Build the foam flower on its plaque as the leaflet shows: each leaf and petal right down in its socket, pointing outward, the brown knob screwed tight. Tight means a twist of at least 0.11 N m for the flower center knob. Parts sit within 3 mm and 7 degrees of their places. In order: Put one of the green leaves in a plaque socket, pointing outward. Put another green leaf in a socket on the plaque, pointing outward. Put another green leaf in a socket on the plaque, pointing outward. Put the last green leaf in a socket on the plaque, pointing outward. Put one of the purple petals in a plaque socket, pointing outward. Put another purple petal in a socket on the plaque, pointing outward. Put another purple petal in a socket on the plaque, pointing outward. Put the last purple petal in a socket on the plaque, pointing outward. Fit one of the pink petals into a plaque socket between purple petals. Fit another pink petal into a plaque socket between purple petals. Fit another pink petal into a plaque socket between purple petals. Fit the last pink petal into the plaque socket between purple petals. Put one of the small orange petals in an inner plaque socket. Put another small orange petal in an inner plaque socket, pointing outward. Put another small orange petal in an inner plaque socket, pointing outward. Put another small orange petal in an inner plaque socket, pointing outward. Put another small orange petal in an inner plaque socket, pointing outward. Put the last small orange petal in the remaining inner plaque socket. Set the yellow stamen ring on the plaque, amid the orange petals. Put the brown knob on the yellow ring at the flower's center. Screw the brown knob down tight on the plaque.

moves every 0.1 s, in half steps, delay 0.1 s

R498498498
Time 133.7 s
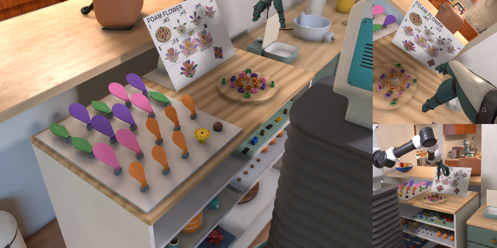C537 R572633587500600500423500563096t515488623i521606624m504606625r487607622l472604602e663549554

Rm500498500
Ri498500500m500481499r500489501l500498501
Ri496500500m500456485r500458494l502476507
Ri495500500m502445462r502437467l506446496
Rm502459456r503450448l507439468
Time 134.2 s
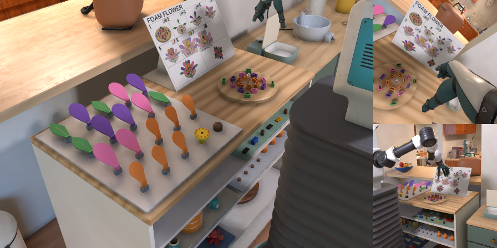C537 R572633587500600500423500563092t515488623i519605624m504583622r487590622l472597606e663549554

Ri498500500m502483469r502477457l505462455
Rl501489465
Rm500499494l500500486
Rm500500496r500500498l500502495
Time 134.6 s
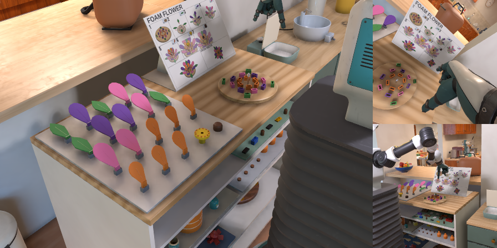C537 R572633587500600500423500563072t515488623i516605624m506544578r490539571l478538564e663549554

R500490496r500500498l500501497
R500478496r500500498e504488498
R498470498r500500498l501500499e502474500
R498470498l501500499e498470502
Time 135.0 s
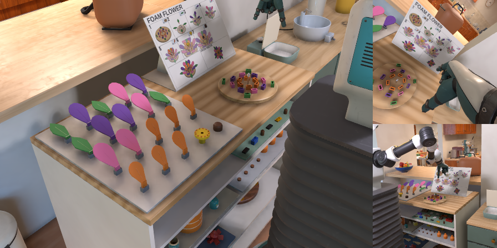C537 R573631587500600500423500563072t515488623i515605624m506544575r490539568l478539560e664549554

hold
Rr500501499
hold
Rr500501499
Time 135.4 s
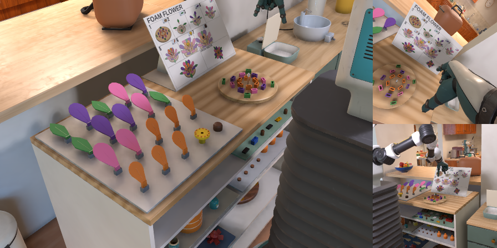C537 R573629587500600500423500563072t515488623i515605624m506544575r490540567l479539560e663544554

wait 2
R498496498
R500496502502500500500
R501494506
R505490512504502502500
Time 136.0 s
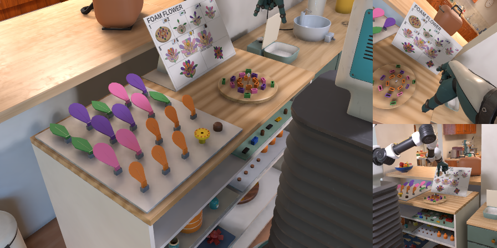C537 R572628587500600500423500563072t515488623i515605624m506544575r490540567l479539560e663544554

R508486519506502504500
R510484525508502505500
R514482529510502505500
R515482533510504505500
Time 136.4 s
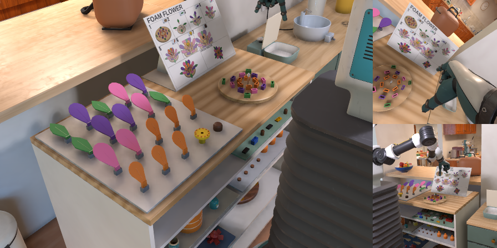C537 R574626592498600503423496564072t515488623i515605624m506544575r490540567l479539560e667548554

R519482538512504505500
R523484542512506505500
R525484542512506505500
R527488542512506505500
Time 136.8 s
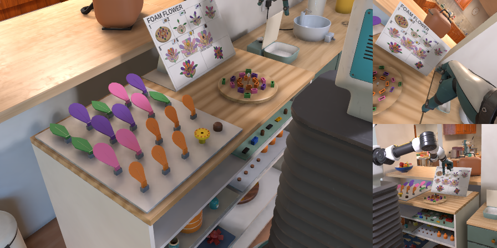C537 R578623600494599511426489566072t515488623i515605624m506544575r490540567l479539560e674557554

R529492543512506505500
R529496543510508505500
R529502541510508505500
R525508536508506503500
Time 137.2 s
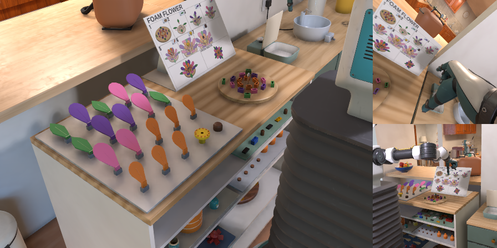C537 R584622609491598518429481568072t515488623i515605624m506544575r490540567l479539560e680572553

R521516532506506502500e503606488
R516520527504506500500e491602487
R508526521e481608486
R501532516500502500500
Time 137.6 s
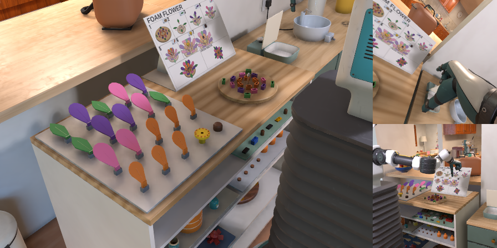C537 R588624616490597522432477570072t515488623i515605624m506544575r490540567l479539560e681593550

R493534511
R484538505498500500500
R474540498496498500500
R465540491494496500500
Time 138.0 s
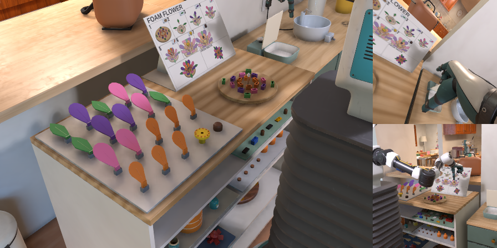C537 R588633619490597522433477571072t515488623i515605624m506544575r490540567l479539560e674613548

R457540484494492500500
R448536478492490497500
R442532473492488497500
R438526471492486499500
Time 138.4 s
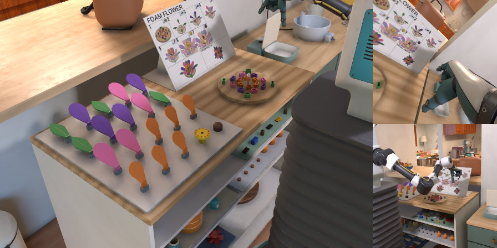C537 R580641616490598516430481568072t515488623i515605624m506544575r490540567l479539560e659629544

R437522467494484500500
R435518464494484500500
R435512462494484500500
R437508463494484500500
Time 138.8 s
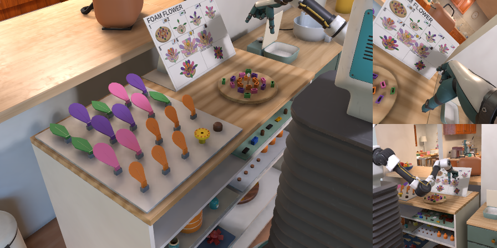C537 R567647610489599510423485562072t515488623i515606624m506544575r490540567l479539560e643638540

R441504463496484500500
R445502463496486500500
R452498468498488500500
R458496470498488500500
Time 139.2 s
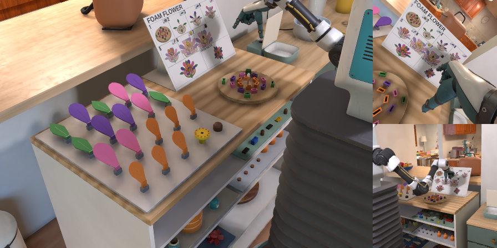C537 R555648603489599505416488553072t515488623i515606624m506544575r490540567l479539560e629641537

R468494475498490502500
R476496480498492502500
R485496487
R493496491500498500500
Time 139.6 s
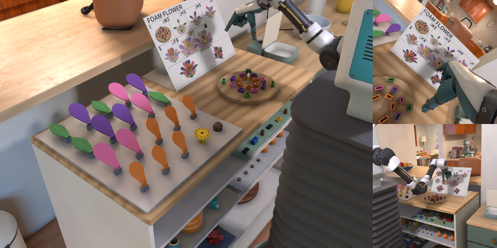C537 R548648598488599503413488548072t515488623i515606624m506544575r490540567l479539560e622642534

hold
hold
R500496498
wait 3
R500494496
R500492494
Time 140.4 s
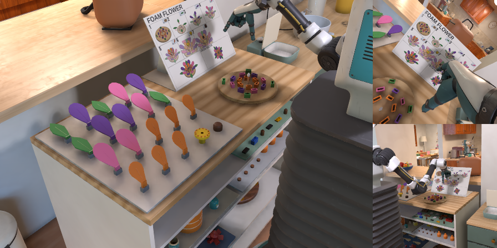C537 R547648598488599503412488547072t515488623i515606624m506544575r490540567l479539560e621642534

hold
hold
hold
B500500502
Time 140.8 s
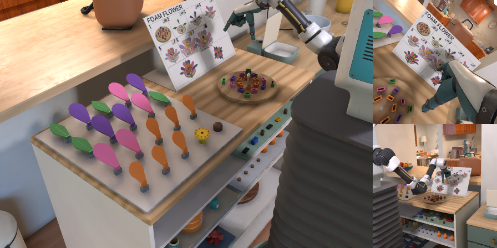C537 R547648597488599503412488547072t515488623i515606624m506544575r490540567l479539560e621642534

B500501508
B501503519
B502505531
B502507542
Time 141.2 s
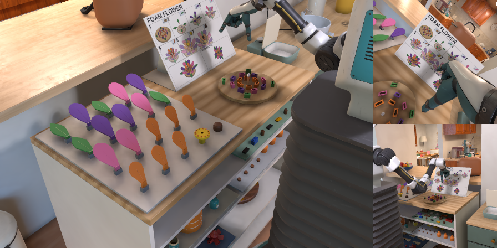C537 R541648595488599502411488543072t515488623i515605624m506544575r490540567l479539560e618642534

B502509552
B502510561
B502511568
B503512573
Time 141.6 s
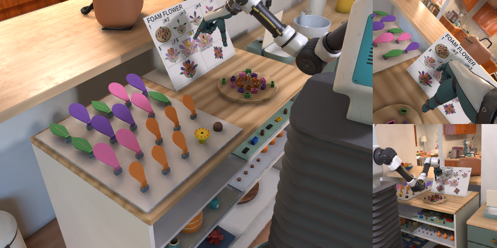C537 R514648579488599500405488528072t515488623i515606624m506544575r490540567l479539560e601642532

B503513577
B503513578
B503513580
B503513578
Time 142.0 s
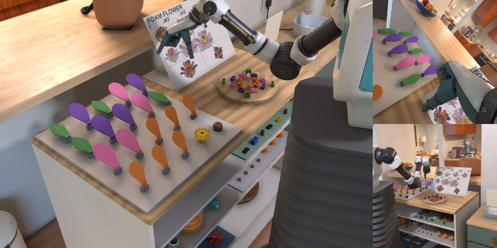C537 R486648554488599498401488509072t515488623i515606624m506544575r490540567l479539560e578642525

B502513575
B502512568
B502510561
B502508552
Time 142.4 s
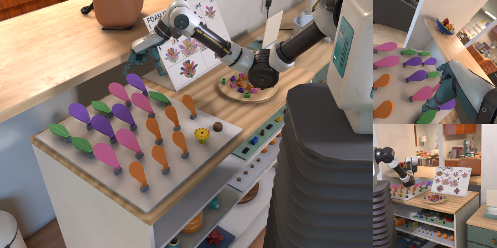C537 R459648517489599495402488484072t515488623i515606624m506544575r490540567l479539560e558642512

B502507544
B501505533
B501504522
B501502511
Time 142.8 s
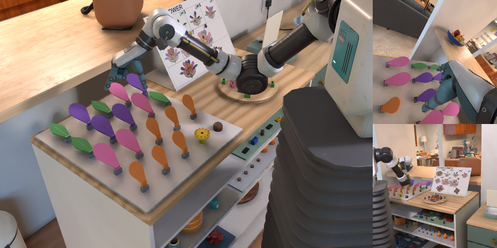C537 R449648497489599494405488473072t515488623i515606624m506544575r490540567l479539560e547642503

hold
hold
hold
hold
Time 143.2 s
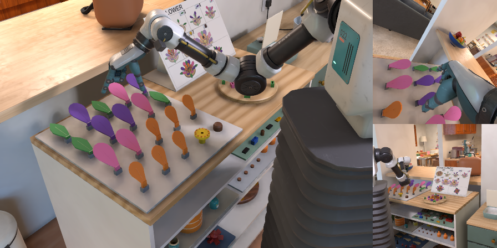C537 R448648495489599493405488472072t515488623i515606624m506544575r490540567l479539560e545642502

hold
R485500483504492502500t500503501i500497501
R471506467508482505500t500512501i500489501
R456510452514474505500i500489501
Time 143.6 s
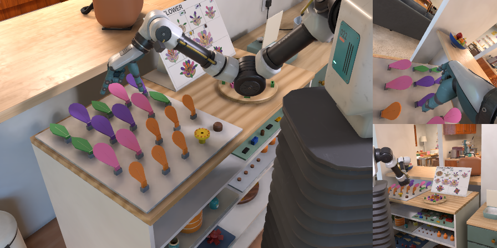C537 R447648493489599494406488468070t515489624i515604624m506544575r490540567l479539560e544642500

R448514444517470507500t500512500i500487500
R441520435521464510500t500511500i500487500
R439528433525462510500t500513500i500487500
R439538433531460511500t500513500i500487500
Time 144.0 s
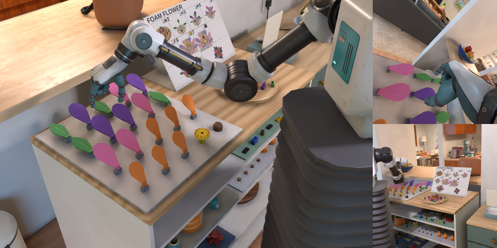C537 R437652484485599502414488450047t515504624i515588625m506544575r490540567l479539560e536638488

R445550437533460511500t500512500i500488500
R456564446529466508500t500510500i500489500
R469572459523474508500t500509500i500496500
R484572477514484505500t500503500i500496500
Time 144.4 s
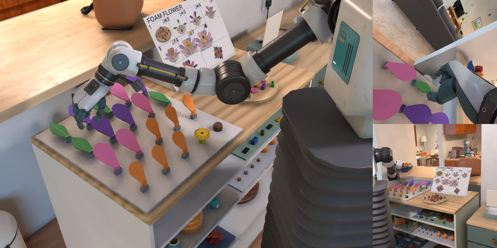C537 R424664471476595519433498426023t515520624i516571625m506544575r490540567l479539560e528632475

R495564490508492503500t501508498i501489498m500500499r500500499l500500499
R500550496t500502500i499498500l500499500
R502534498t501514497i501488497m500500499r500500498l500500499
R502518498t499499501i499504501m500500501r500500501l500500501
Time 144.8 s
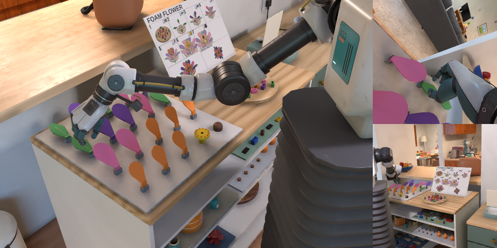C537 R423676469474594522437501422013t516526624i516564624m506544574r490540566l479539559e527631472

Rm500500501r500500501
Rr500500501l500500501
hold
hold
R502504498
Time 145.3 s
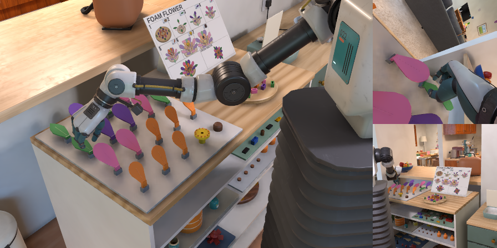C537 R422678469474594522437500422015t515526624i515568625m506544575r490540566l478539560e527631472

R502514496500502502500
R502524496
R502528496
R502522498
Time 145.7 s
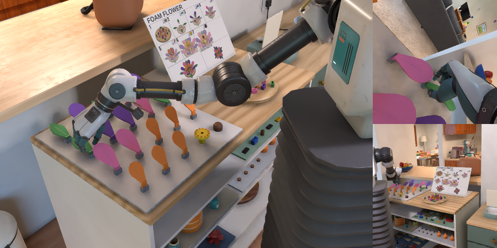C537 R423682469473594522436500423015t515526624i515568625m506544575r490540566l478539560e528631472

R502514498
R502508498
hold
hold
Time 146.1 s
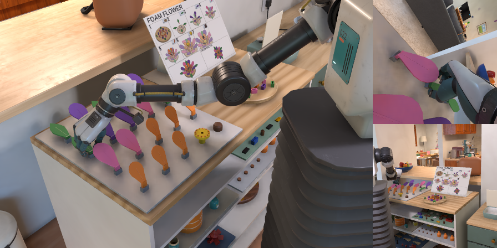C537 R422686469473594522436500423015t515526624i515568625m506544575r490540566l478539560e527631471

hold
Rt500506500i500495500
hold
Rt500506500i500495500
Rt501500500i500495500
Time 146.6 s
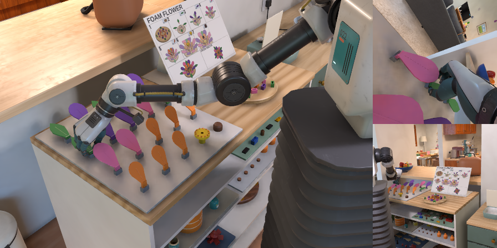C537 R422686469473594522436500423009t515530625i515564626m506544575r490540566l478539560e527631471

Ri500495500
Rt500499500i500494500
Rt500506499i501496499m500500499r500500499
Rt500512497i501493497m500500497r500500497l501500497
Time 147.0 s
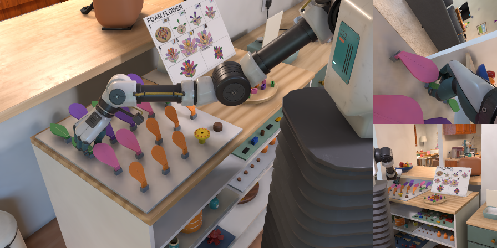C537 R422686469473594522436500423008t515528625i515560626m506544575r490540566l478539560e527631471

hold
Rt500512497i501492497m500500497r500500497
Rt501511497i502491497m500500497r500500497l501500497
Rt501511497i502490497m500500497r500500497
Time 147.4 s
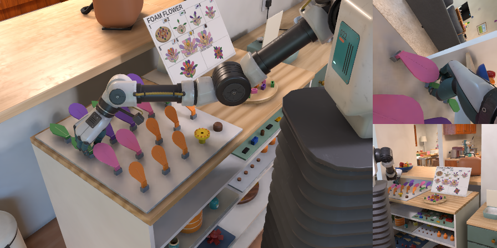C537 R422686469473594522436500423006t515531624i516560625m506544572r490540563l479539557e527631471

R502494498t501512497m500500497r500500497
R502490498i501489497m500500497r500500497l500500498
R502486498m500500497l500500498
R500482498i501488496m500500497r500501497l500501498
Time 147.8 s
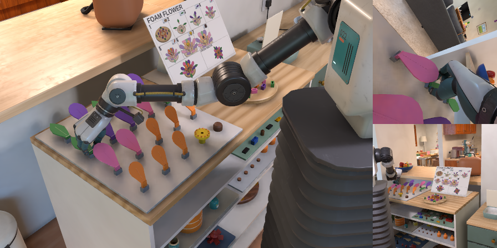C537 R422685469473594522436500423005t515532624i516560626m506544567r490540559l479539554e527631471

R500478498t501513497m500500497l500501498
R502474498t501513496i502488496m500500497
R502472498t501514496i502488496m500501498r500501499l500501499
R504472498i502487496
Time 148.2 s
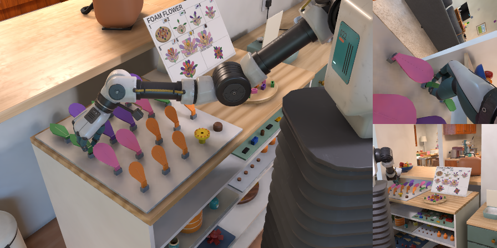C537 R422681469473594522436500423005t515532625i516559626m506544564r490541557l479540552e527631471

R504464498r499502499l500501499
R506458500498498498500t501514495i502486495
R511450515498496496500
R521448534497492494500t502515495
